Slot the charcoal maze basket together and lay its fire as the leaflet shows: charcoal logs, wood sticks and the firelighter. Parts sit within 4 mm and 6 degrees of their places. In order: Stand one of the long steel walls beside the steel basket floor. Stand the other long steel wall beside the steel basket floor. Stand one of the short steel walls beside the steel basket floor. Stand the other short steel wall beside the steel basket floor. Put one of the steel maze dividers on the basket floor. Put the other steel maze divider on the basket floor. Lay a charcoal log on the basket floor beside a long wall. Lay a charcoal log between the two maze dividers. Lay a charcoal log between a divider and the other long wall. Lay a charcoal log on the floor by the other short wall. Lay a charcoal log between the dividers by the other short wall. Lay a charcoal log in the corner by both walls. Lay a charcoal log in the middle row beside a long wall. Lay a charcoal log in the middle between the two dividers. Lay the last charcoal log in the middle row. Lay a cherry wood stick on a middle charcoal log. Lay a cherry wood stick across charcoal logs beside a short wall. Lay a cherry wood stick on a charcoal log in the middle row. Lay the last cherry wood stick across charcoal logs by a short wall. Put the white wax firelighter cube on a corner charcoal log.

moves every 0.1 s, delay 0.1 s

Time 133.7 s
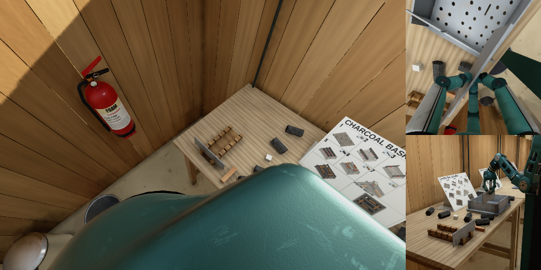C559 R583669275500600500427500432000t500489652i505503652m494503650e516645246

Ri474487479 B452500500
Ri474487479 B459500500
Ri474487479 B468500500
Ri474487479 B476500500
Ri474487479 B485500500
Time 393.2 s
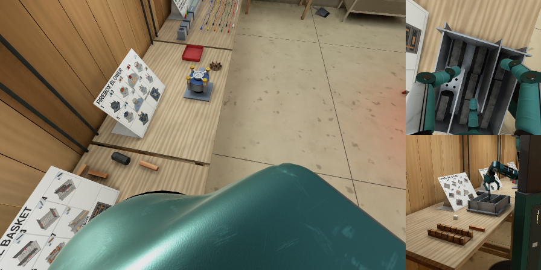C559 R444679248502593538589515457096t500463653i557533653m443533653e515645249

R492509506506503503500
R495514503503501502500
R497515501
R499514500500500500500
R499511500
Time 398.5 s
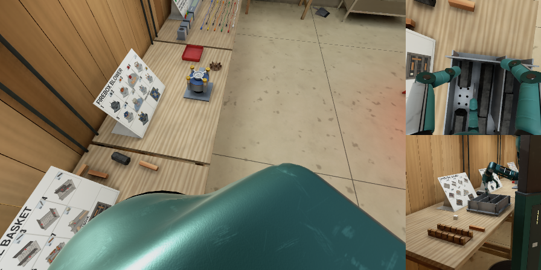C559 R439678263506592540579520442096t500463652i557533653m443533652e510646241

R485499539498516502500
R485499540498516502500
R486498541498516502500
R487498542498516502500
R487499541498516501500
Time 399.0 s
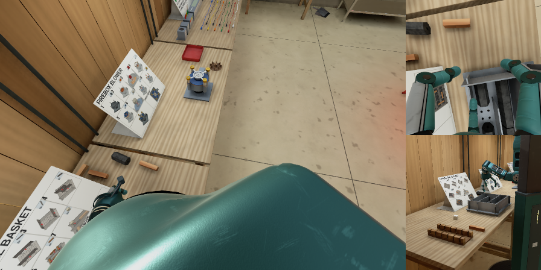C559 R432677284513594532558519420096t500463652i557533653m443533652e494648240

R487499540499517501500
R487499540499517502500
R487499540498516502500
R486498540498516502500
R486498539498516502500
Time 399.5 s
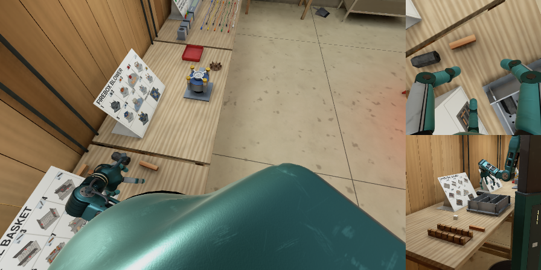C559 R426677305520595523531516406096t500463652i557533653m443533652e475644250

R486499538499516502500
R485499536499516503500
R483498533500515505500
R482497530501515506500
R481497528501515507500
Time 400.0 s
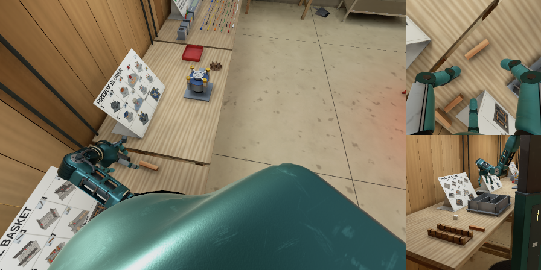C559 R418676323519597515502515401096t500463652i557533653m443533652e459636263

R481497527501515507500
R481497526501515507500
R481497525502514507500
R482498524502514507500
R485498520501512506500
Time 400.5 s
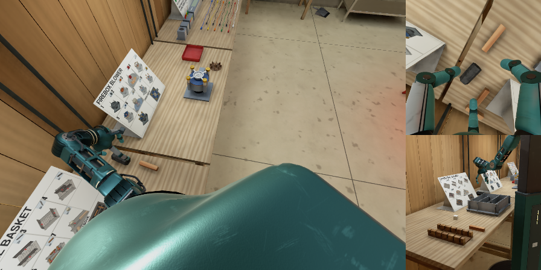C559 R407675337511599513473515405096t500463652i557533653m443533652e448624275

R488498516501510505500
R491499511501506504500
R494499507500504503500
hold
hold
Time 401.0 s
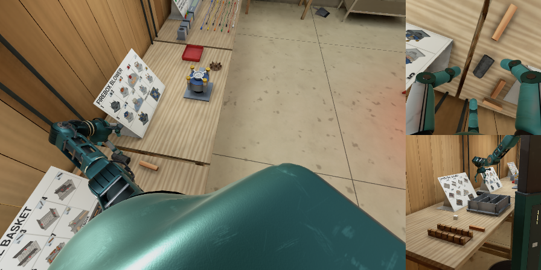C559 R402674344506599512459513410096t500463652i557533653m443533652e443616280

hold
hold
R500502500
R500508500e500507500
R500516500e500516500
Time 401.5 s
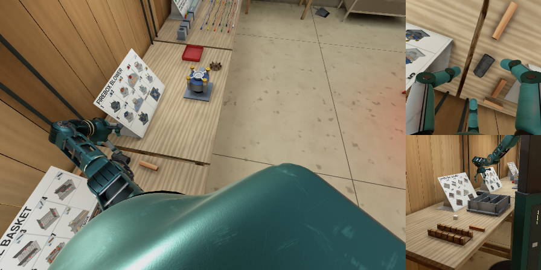C559 R402675344506599512459513410096t500463652i557533653m443533652e443616280

R500524500e500522500
R500527501e499522500
R500525501e500522500
R500523500e500522500
R500522499e500522499
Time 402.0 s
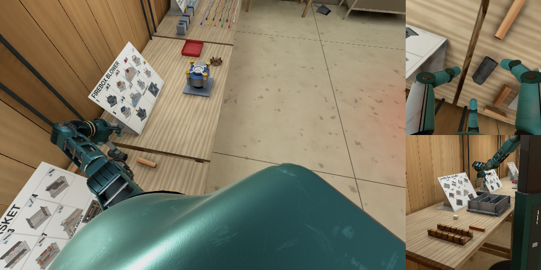C559 R402676344506599512459513410096t500463652i557533653m443533652e443616280

R500521499e500522499
R500517500e500522499
R500509500e500517499
hold
hold
